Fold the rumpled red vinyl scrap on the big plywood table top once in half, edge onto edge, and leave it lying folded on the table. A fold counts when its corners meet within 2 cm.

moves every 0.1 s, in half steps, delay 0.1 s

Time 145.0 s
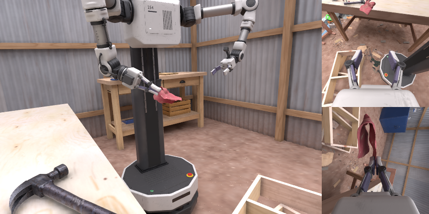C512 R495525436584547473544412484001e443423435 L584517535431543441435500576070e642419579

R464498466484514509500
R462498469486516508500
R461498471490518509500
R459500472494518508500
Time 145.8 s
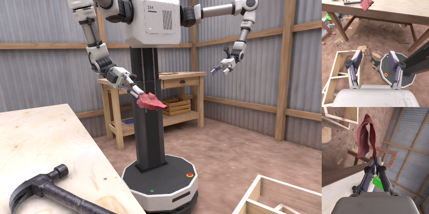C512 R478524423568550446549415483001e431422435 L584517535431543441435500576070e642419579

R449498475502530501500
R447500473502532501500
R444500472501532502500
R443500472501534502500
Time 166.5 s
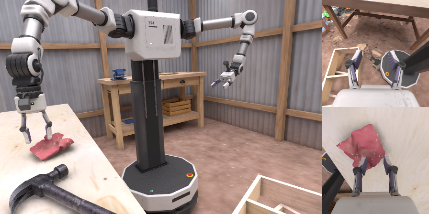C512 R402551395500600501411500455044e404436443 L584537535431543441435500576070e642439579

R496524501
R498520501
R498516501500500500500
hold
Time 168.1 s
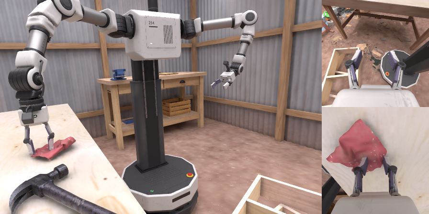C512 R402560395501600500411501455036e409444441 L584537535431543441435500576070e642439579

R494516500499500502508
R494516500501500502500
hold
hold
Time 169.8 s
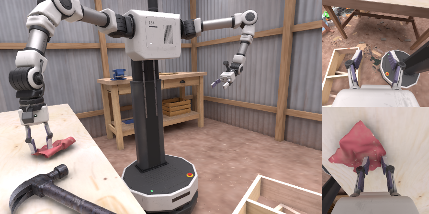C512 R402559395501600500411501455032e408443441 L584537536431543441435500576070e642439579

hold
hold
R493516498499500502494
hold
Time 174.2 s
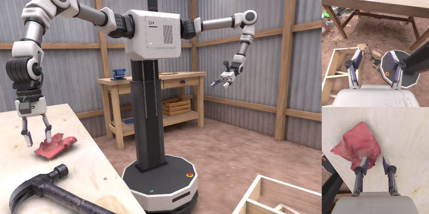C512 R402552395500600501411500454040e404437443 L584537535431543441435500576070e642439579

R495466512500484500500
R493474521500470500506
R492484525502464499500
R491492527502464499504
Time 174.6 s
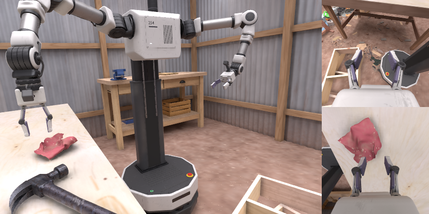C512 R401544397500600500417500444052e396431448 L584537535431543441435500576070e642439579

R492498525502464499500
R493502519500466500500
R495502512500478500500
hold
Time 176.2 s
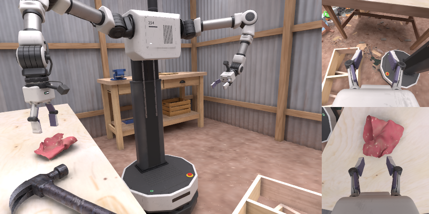C512 R405544402500600500482500402059e393430450 L584537535431543441435500576070e642439579

R510506499500466500500
R510508499500466500500
R510508497500466500500
R508508498500466500500
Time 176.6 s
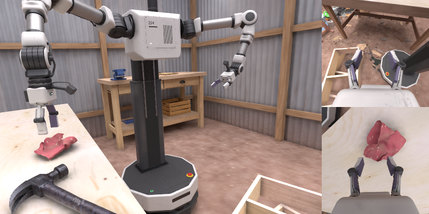C512 R407545401500600500508500400062e396430448 L584537535431543441435500576070e642439579

R508510500499466498500
R510510499499466498500
R510510497500464500503
R508508498500468500500
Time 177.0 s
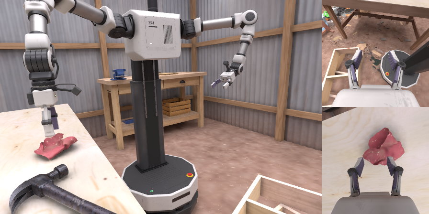C512 R410547401500600500534500406062e400430446 L584537535431543441435500576070e642439579

R504506499500480500500
hold
hold
hold
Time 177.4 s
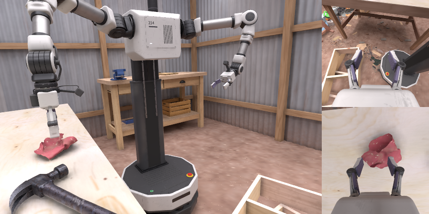C512 R411549401499600500548500412065e402430445 L584537535431543441435500576070e642439579

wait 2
R498508501
R498514501499500498500
R498520501
R498522501
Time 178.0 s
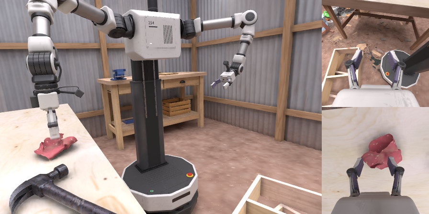C512 R411550401500600500548500412065e403431444 L584537535431543441435500576070e642439579

R496524501
R498524499
R498522501
R498520501
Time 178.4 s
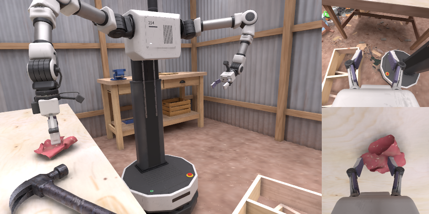C512 R411555401500600500548500412065e406435443 L584537535431543441435500576070e642439579

R498518501
R498516501
R498512499500500500497
R496510499500500500508
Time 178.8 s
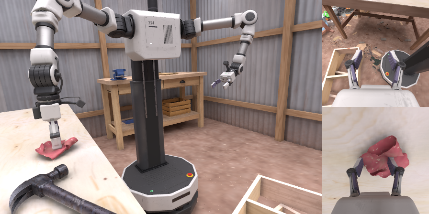C512 R411559401500600500548500412065e409437441 L584537535431543441435500576070e642439579

R496506501
R498502501
hold
hold
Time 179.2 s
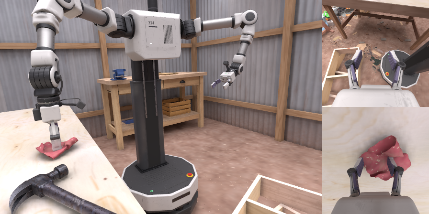C512 R411560401500600500548500412063e409438441 L584537535431543441435500576070e642439579

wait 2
R498504501
R498506501
R498506501
R498508499
hold
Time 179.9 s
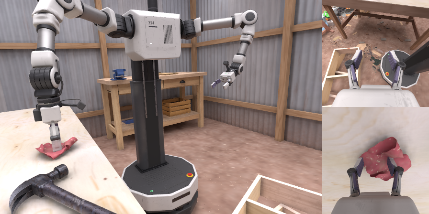C512 R411560401500600500548500412063e410439441 L584537535431543441435500576070e642439579

R496506501
R496508501502500499494
hold
R497510503
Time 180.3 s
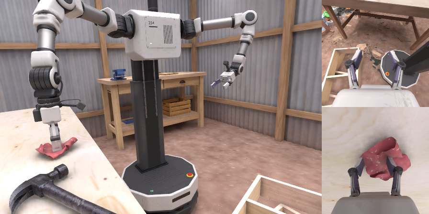C512 R411560401500600500548499412058e410439441 L584537535431543441435500576070e642439579

hold
R497512503502500499494
R497510503
hold
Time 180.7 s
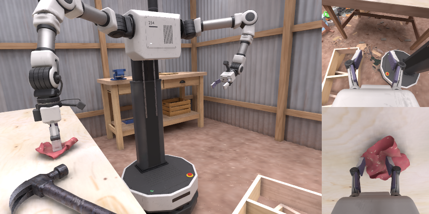C512 R411560401501600499548499412054e410439441 L584537535431543441435500576070e642439579

hold
R497510503502500501493
hold
hold
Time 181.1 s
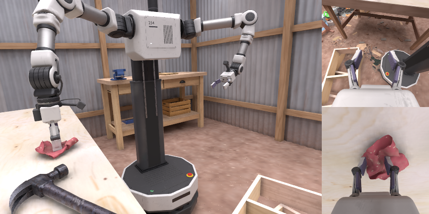C512 R411560401500600500548499412048e410439441 L584537535431543441435500576070e642439579

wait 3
R495510504502500499496
R495506504
R497502503
R496498501502500501495
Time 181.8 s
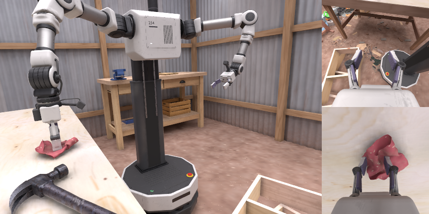C512 R411560401501600500548499412045e409439441 L584537535431543441435500576070e642439579

R498494501
R498490501500500500500
R498488501
R498490501
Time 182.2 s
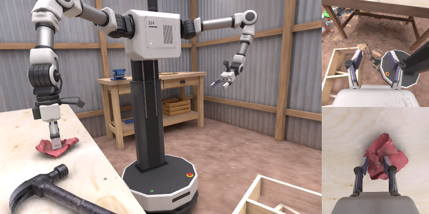C512 R411558401501600500548500412041e408437441 L584537535431543441435500576070e642439579

hold
hold
hold
hold
hold
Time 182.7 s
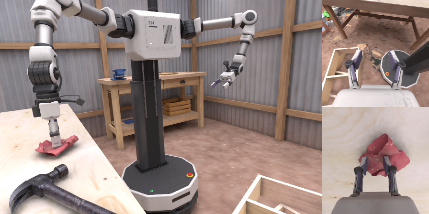C512 R411557401501600500548500412040e407436442 L584537535431543441435500576070e642439579

R498492501
R498482499500500500505
R498478499
R499478498500500500513
R501480496
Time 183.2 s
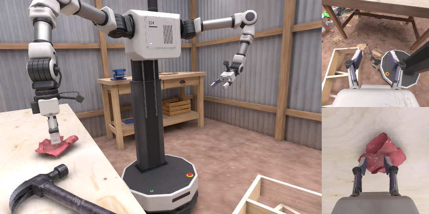C512 R411554401500600500548500412045e405434443 L584537535431543441435500576070e642439579

R501484496
hold
hold
hold
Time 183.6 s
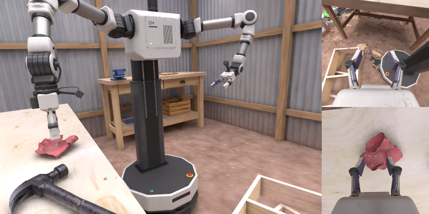C512 R412550400500600500548500412057e404432444 L584537535431543441435500576070e642439579

hold
R500502500500490500500
R500506500498480501500
R501510502498476501500
R502514501500478500500
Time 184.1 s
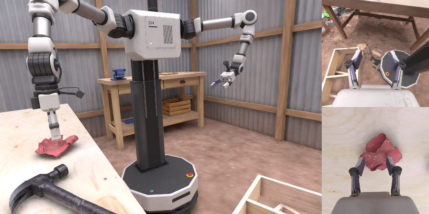C512 R412551400500600500554500416057e404432444 L584537535431543441435500576070e642439579

R500518500500486500500
R498522501
R498524501
R498524499
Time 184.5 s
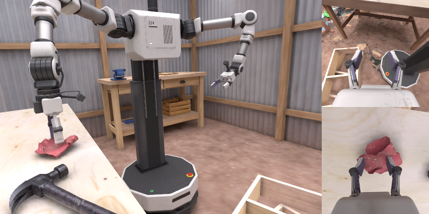C512 R412554400500600500563500422057e407434442 L584537535431543441435500576070e642439579

R498520501
R498516501
R498512501
R498510501
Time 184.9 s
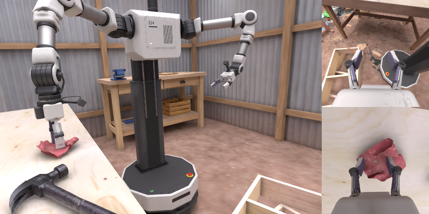C512 R413558400500600500563500422057e410437441 L584537535431543441435500576070e642439579

hold
hold
hold
R498504501
R498506501
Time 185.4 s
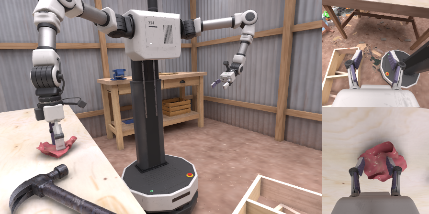C512 R413559400500600499563499422058e410438441 L584537535431543441435500576070e642439579

R498508501
hold
R498506501
R496508501
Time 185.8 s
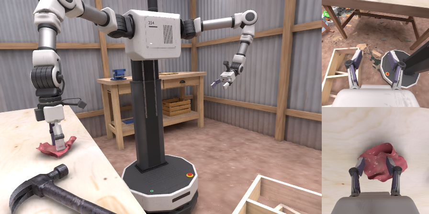C512 R413560400500600499563499422058e411438440 L584537535431543441435500576070e642439579

R496508501502500499492
hold
R498508501
hold
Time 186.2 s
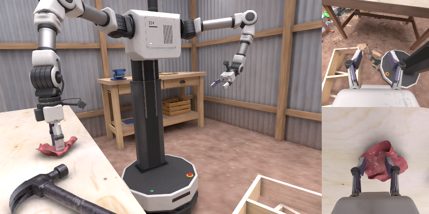C512 R413560400501600499563499422051e410439440 L584537535431543441435500576070e642439579

R496510501502500501493
hold
hold
hold
R496510501500500500493
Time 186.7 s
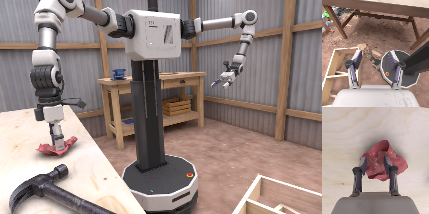C512 R413560400500600499563499422045e411439440 L584537535431543441435500576070e642439579

hold
hold
R498510501
R498510501502500501493
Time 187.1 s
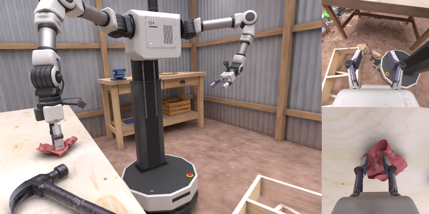C512 R413560400500600499563499422040e411439440 L584537535431543441435500576070e642439579

hold
R497510503
hold
hold
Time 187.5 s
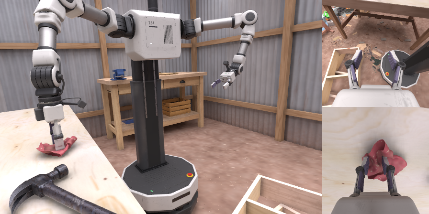C512 R413559400500600499563500422034e411438440 L584537535431543441435500576070e642439579

hold
R497508503500500500494
hold
R496504501
R498502501502500499496
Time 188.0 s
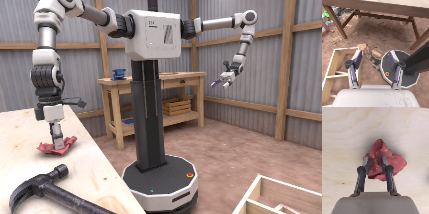C512 R413559400500600499563499422029e410438440 L584537535431543441435500576070e642439579

R498498501
R496494501
R498490501
R498488501
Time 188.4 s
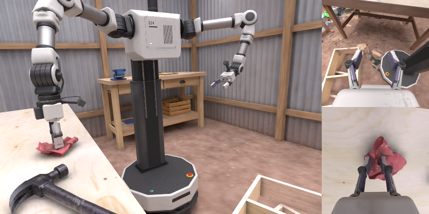C512 R412558400500600499563499422026e409437441 L584537535431543441435500576070e642439579

hold
hold
hold
R498498501500500500490
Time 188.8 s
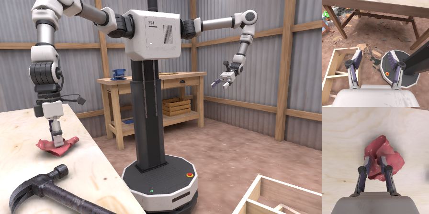C512 R412557400500600500563500422026e408436441 L584537535431543441435500576070e642439579

R498494501500500500490
R498494501500500500490
R498496501500500500496
R498496501
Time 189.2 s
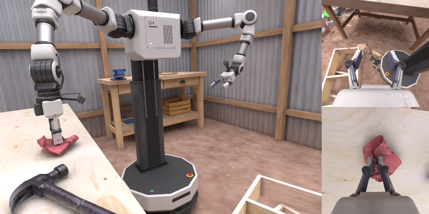C512 R412555400500600499563500422011e408435442 L584537535431543441435500576070e642439579

R498496501
hold
hold
R498502499500500500494
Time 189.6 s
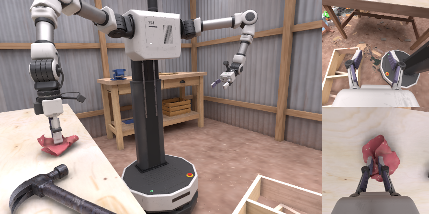C512 R413555400500600499563500422013e407434442 L584537535431543441435500576070e642439579

R498500499500500500494
R498500501500500500494
hold
hold
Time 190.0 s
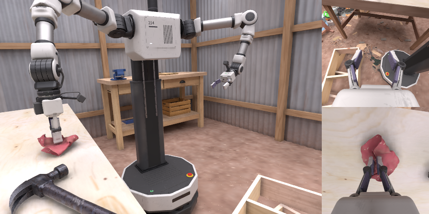C512 R413554400500600499563500422006e407434442 L584537535431543441435500576070e642439579

hold
R498502501500500500490
hold
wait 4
R496502499502500499514
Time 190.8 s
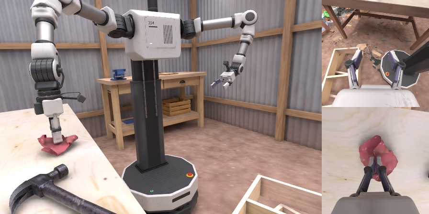C512 R413555400500600499563500422002e407434442 L584537535431543441435500576070e642439579

R496502499501500498526
R498502501
R498502501
hold
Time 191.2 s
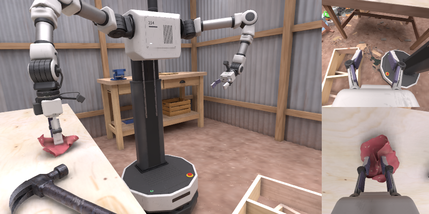C512 R412555400500600500563500422028e407435442 L584537535431543441435500576070e642439579

R498502499500500500512
R498498499
R498492501500500500511
R498482501
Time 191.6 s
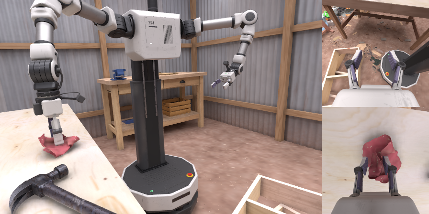C512 R412555400500600500563500422040e407435442 L584537535431543441435500576070e642439579

R496476501500500500506
R496472499
R495470497500500500504
R495474497
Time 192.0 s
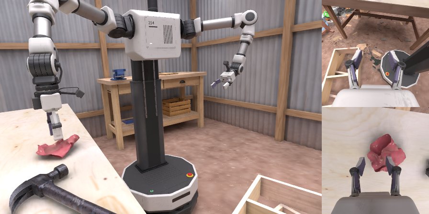C512 R412550400500600500563500422055e404431444 L584537535431543441435500576070e642439579

R493482498
R493490498
hold
hold
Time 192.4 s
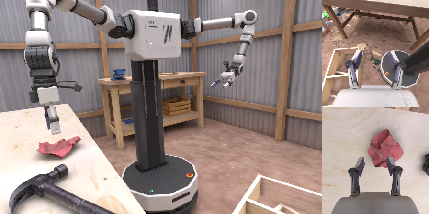C512 R411545400500600500563500422060e401429446 L584537535431543441435500576070e642439579

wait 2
L498500501
R498500501e497502503 L498506501e501508502
Re490506507 L496514501e501516502
R498498499e485510513 L496522501e501524502
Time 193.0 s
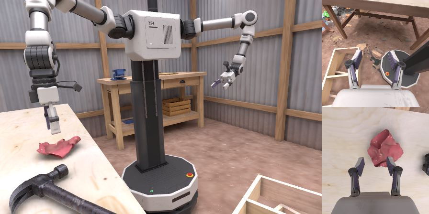C512 R411545400500600500563500422060e401429446 L584538535431543441435500576070e642440579

Re481514514 L498528501e501530502
R498500501e478518517 L498532501e501534504
Re476522519 L498536501e501538504
Re476524519 L498538501e501540502
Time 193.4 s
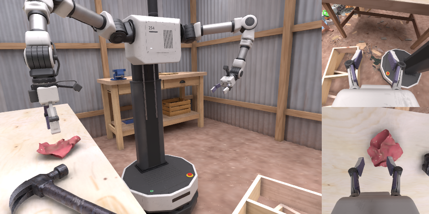C512 R411545400500600500563500422060e396432449 L584545535431543441435500576070e642446579

Re478524519 L498538501e501540502
Re481524516 L498536499e501536502
R498502501e485522514 L498530499e501532502
Re489518511 L496526501e501526502
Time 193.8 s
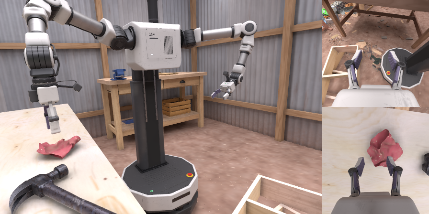C512 R411545400500600500563500422060e391437453 L584553535431543441435500576070e642454579

R498504501e492514508 L496520501e501522502
Re495510504 L498512501e501514502
hold
hold
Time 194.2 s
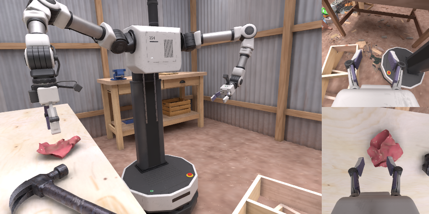C512 R412545400500600500563500422060e389441455 L584557535431543441435500576070e642459579

R496500499500502500495
R497500497500514500500
R498500494500528500490
R500500492500534500500
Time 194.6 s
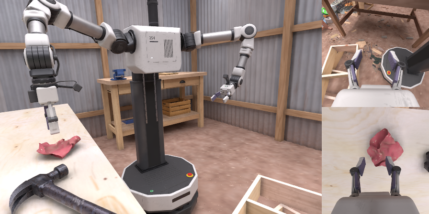C512 R411545399500600500557500418052e389441455 L584557535431543441435500576070e642459579

R501502487500534500495
R501502481500532500500
R502502479500532500496
R504504478500532500500
